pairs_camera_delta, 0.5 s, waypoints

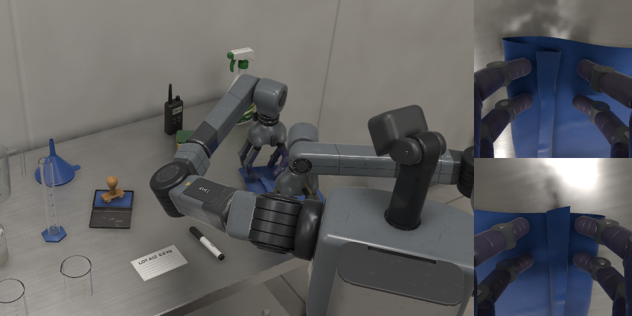R 151 167 1940, -6 79 61, -93 17 -32, 48, tips 22 -34 176, 22 33 176, -22 33 176, -22 -33 176. L 77 35 2101, -7 79 61, 93 -17 32, 49, tips 22 34 176, 22 -33 176, -22 -33 176, -22 33 176. Camera 1332, 7 -79 -61

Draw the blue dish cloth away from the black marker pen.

R: position x=+7 y=-2 z=+2 rotation rx=+0.3 ry=-0.2 rz=+0.2 grip=+2 thumb thumb_x=+0 thumb_y=-1 thumb_z=+0 index index_x=+0 index_y=+1 index_z=+0 middle middle_x=+0 middle_y=+2 middle_z=+0 ring ring_x=+0 ring_y=-2 ring_z=+0 | L: position x=+7 y=-2 z=+2 rotation rx=+0.5 ry=-0.2 rz=+0.2 grip=+2 thumb thumb_x=+0 thumb_y=+0 thumb_z=+1 index index_x=+0 index_y=-1 index_z=+0 middle middle_x=+0 middle_y=-1 middle_z=+0 ring ring_x=+0 ring_y=+1 ring_z=+0
